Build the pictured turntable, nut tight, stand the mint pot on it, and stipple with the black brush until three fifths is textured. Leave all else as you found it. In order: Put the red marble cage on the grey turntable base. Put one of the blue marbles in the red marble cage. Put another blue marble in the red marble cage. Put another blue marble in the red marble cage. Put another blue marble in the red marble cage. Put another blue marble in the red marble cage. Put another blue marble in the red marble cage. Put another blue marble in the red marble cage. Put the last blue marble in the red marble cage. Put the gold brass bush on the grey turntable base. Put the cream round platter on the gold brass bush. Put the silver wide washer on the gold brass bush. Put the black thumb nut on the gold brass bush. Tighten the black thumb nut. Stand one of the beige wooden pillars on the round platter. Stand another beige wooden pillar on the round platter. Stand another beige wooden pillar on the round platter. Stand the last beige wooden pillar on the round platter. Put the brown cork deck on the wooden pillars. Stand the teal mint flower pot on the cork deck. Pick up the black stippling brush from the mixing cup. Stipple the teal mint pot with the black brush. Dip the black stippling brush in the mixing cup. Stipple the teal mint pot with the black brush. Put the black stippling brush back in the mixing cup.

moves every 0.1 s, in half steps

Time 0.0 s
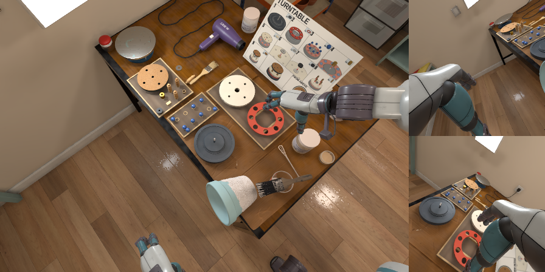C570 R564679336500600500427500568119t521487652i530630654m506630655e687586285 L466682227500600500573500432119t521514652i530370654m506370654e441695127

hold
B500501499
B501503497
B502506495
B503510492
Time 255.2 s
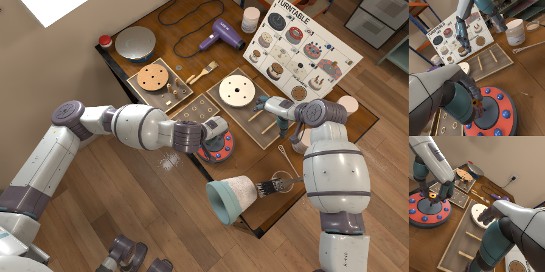C570 R556695340500600500440500580119t521486651i530630653m506630654e566643209 L505710328500600500434500425011t522459653i533429654m509425654e378683336

L500506500
hold
hold
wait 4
L500502500
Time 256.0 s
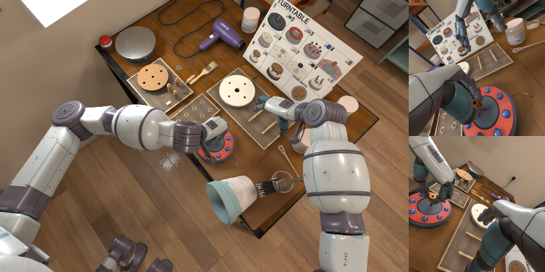C570 R556695340500600500440500580119t521486651i530630653m506630654e566643209 L505711328500600500434500425011t522459653i533429654m509425654e378684336

L500506500e496496502
L498508500
L498510500t500490498
L498512500
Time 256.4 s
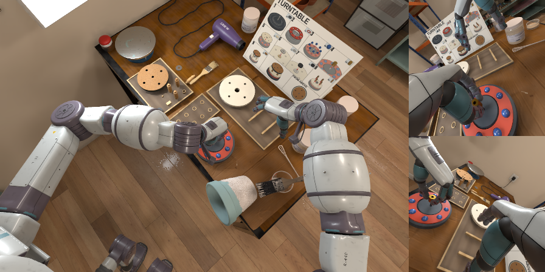C570 R556695340500600500440500580119t521486651i530630653m506630654e566643209 L505712328500600500434500425011t522459653i533429654m509425654e377683336

L500514500
L500514500
L500514500
L500514500
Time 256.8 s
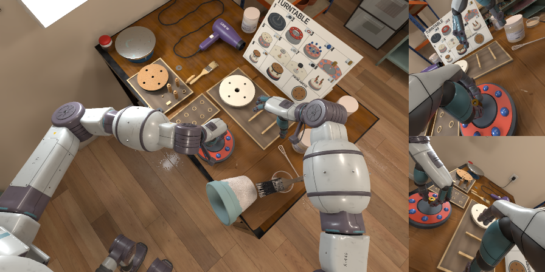C570 R556695340500600500440500580119t521486651i530630653m506630654e566643209 L505715328500600500434500425011t521459653i533429654m509425654e377685336

L500512500
L500512498
L500512498
L500512498
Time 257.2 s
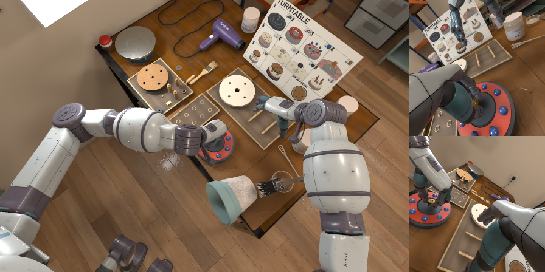C570 R556695340500600500440500580119t521486651i530630653m506630654e566643209 L505717328500600500434500425011t521459653i533429654m509425654e377687335

L500512498
L500512498
L500508498
L500506498
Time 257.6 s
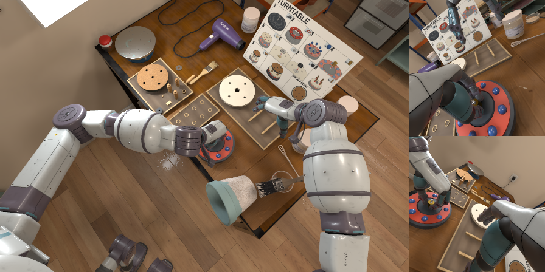C570 R556695340500600500440500580119t521486651i530630653m506630654e566643209 L505719328500600500434500425011t521459653i533429654m509425654e376688335

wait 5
Lt501495499i500502500m500503499
Lt500501500i500501500m500501500
Li500499500m500499500
Lt500501500
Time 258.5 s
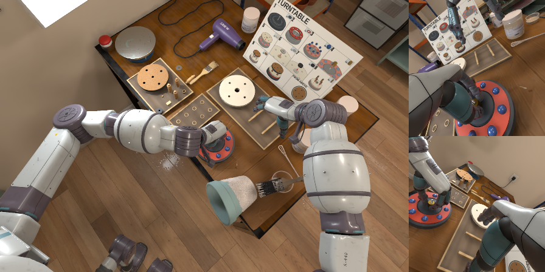C570 R556695340500600500440500580119t521486651i530630653m506630654e566643209 L505720328500600500434500425013t521460653i534429655m509424655e376688335

Lt500501500i500498500m500499500
Lm500499500
Lt500505500i500494500m500495500
Lt500508500i500491500m500493500
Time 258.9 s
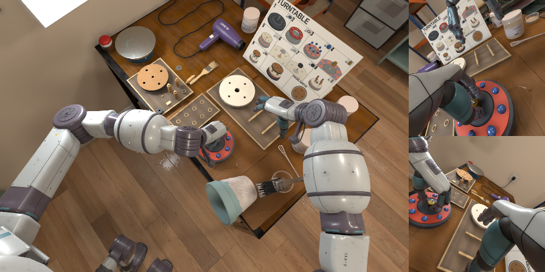C570 R556695340500600500440500580119t521486651i530630653m506630654e566643209 L505720328500600500434500425019t521462653i534424654m509420655e376688335

Lt501508500m500493500
Lt501507500i500496500m500498500
Li500499500m500502500
hold
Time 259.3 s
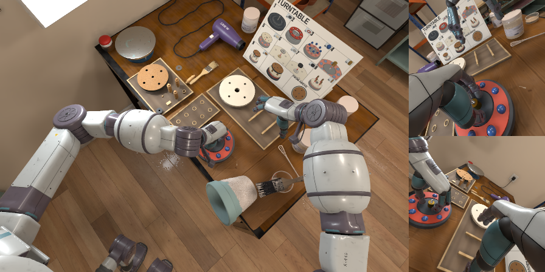C570 R556695340500600500440500580119t521486651i530630653m506630654e566643209 L505720328500600500434500425031t522469653i534419654m509416655e376688335

Lt500499500m500501500
Lt500491499i500503499m500502499
Lt501485497i499506499m500504498
Lt501481496i499508498m500506497
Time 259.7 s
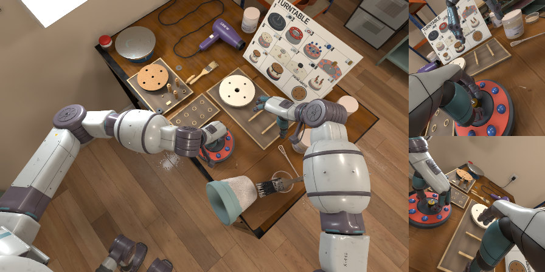C570 R556695340500600500440500580119t521486651i530630653m506630654e566643209 L505720328500600500434500425017t522459652i533422654m509420653e376688335

Lt500504501i500497501m500499501
Lt499510502
L500490502t499513503i501492502m500496502
L500480502t499505501i500497500m500499500
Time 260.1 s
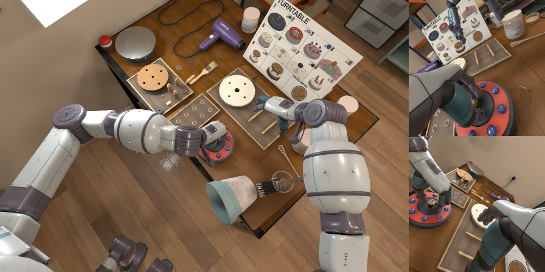C570 R556695340500600500440500580119t521486651i530630653m506630654e566643209 L505719328500600500434500425029t521467654i534418655m509418655e376688335

L500464502t500503500i500496500m500497500e504478506
L502450500t500498500i500501500m500501500
L504440510t500502500i500498500m500497500
L509440522500502500500t500500499i501500500m500499500
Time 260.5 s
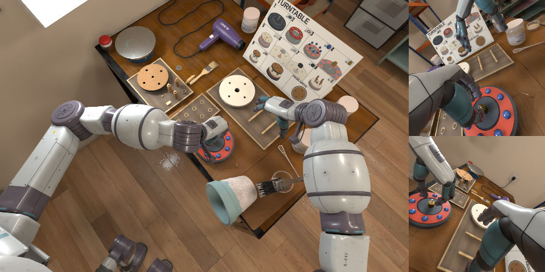C570 R556695340500600500440500580119t521486651i530630653m506630654e566643209 L505710329500600500434500425030t521468654i534417655m509417655e378683336

L515458542t500504500i500496500m500496500e508470508
L523478557500504500500t500500499i500499500m500499500
L528496569500506500500t500503500i500497500m500497500
L532498571t500501500i500499500m500499500
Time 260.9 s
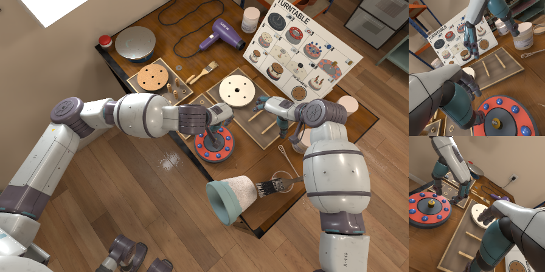C570 R556695340501600500440500580119t521486651i530630653m506630654e566643209 L509705339499600500432499427035t521469653i534414655m509414655e380679337

L530498573500506498500t500504501i500496500m500496500e514486502
L530496573t500501500i500499500m500499500
L526496575502506498500t500504500i500496500m500497500
L526498571502506500500t501500500i500501500m500501500
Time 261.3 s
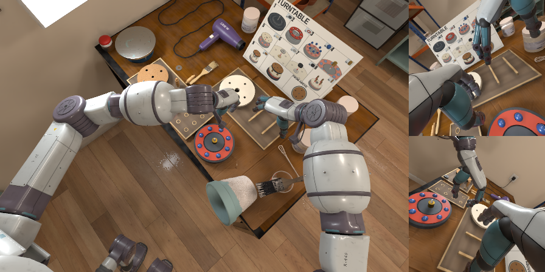C570 R556695340501600500440500580119t521486651i530630653m506630654e566643209 L515704354499600499429499429040t521472653i534411655m509411655e384676337

L526500571502506500500t500504500i500497500m500497500
L528500571502504498500t500501500i499500500m500499500e524488497
L528502571502504498500t500504500i500496500m500496500
L528500569500504498500t501500500i500499500m500500499
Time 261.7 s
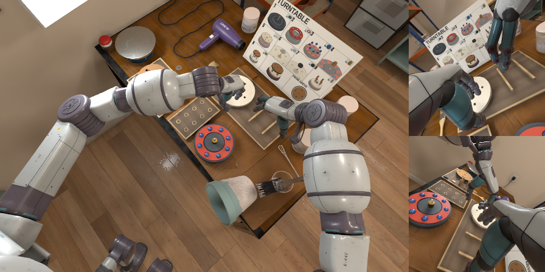C570 R556695340501600500440500580119t521486651i530630653m506630654e566643209 L520704368499600500427499432045t521475653i533409655m509409655e389674336

L526500565500506498500t500503500i500496500m500497500
L523498561t500501500i500500499m500499500
L519500552502504498500t500504500i500497500m500496500
L517500544t500501500i501500500m500499500e522486495
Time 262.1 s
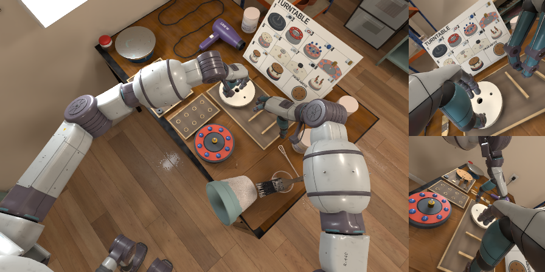C570 R556695340501600500440500580119t521486651i530630653m506630654e566643209 L525704380499600499425499434049t521477653i533407654m509407654e396672335

L513500532502502498500t500504500i500496500m500497500
L509498522t500506500i500494500m500494500
L504500510502502500500t500509500i500490500m500491500
Lt500511500i500489500m500489500
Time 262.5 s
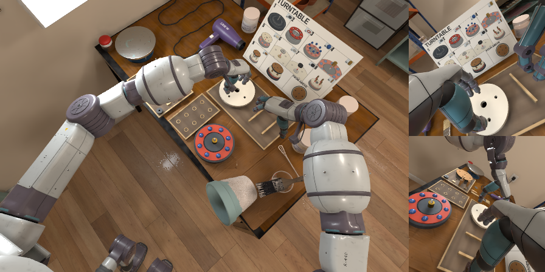C570 R556695340501600500440500580119t521486651i530630653m506630654e566643209 L527704385500600499424500435062t521483653i534401655m509400654e399670334

L500500500t500512500i500489500m500489500
Lt500512500i500489500m500489500
Lt500512500i500489500m500489500
Lt500510500i500490500m500491500
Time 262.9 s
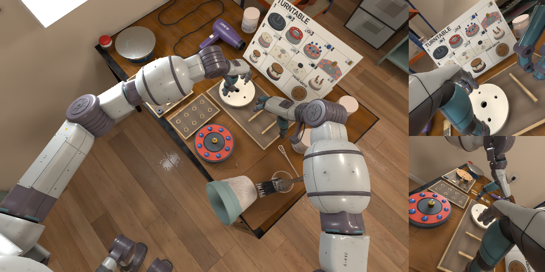C570 R556695340500600500440500580119t521486651i530630653m506630654e566643209 L527704385500600500423500436090t521497653i534386655m509387654e399670334

Lt500512499i499486497m500490499
Lt500523494i498475490m499481494
Lt500532486i497471484m498470486
Lt501532481i497474483m497471484
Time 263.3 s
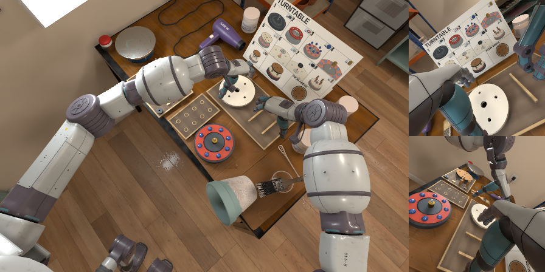C570 R556695340500600500440500580119t521486651i530630653m506630654e566643209 L527704385500600500423500436119t521527646i531357643m508360646e399670334

Lt500523482i498479484m497475483
Lt500511489i499487490
Lt500504495m499491494
Lt500502498
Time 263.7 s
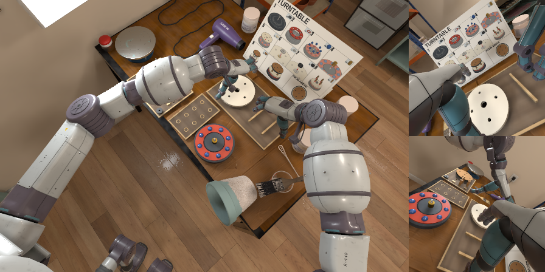C570 R556695340500600500440500580119t521486651i530630653m506630654e566643209 L527704385500600500423500436119t522544631i530341631m506341632e399670334

Lm500498499
L502506502
L506514506t500499500i500501501m500501500
L510524508m500501501
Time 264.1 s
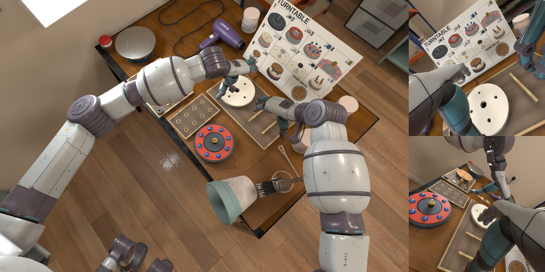C570 R556695340500600500440500580119t521486651i530630653m506630654e566643209 L527705386500600500423500436119t522545630i530341631m506340632e400670334

L512530512m500502501
L514538514t500498502i500501501
L514542516t500499501m500501501
L514538514t500498501
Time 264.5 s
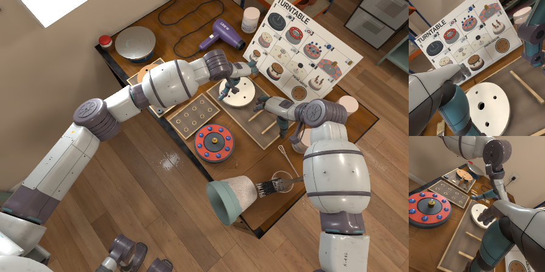C570 R556695340501600500440500580119t521486651i530630653m506630654e566643209 L531713389500600500423499436119t522543632i530342632m506342633e404673332

L512528514t500495504i500503502m500502501
L508520510t500490507i500507504m500504502
L506514506t500500499i500500501m500500501
Lt500503497
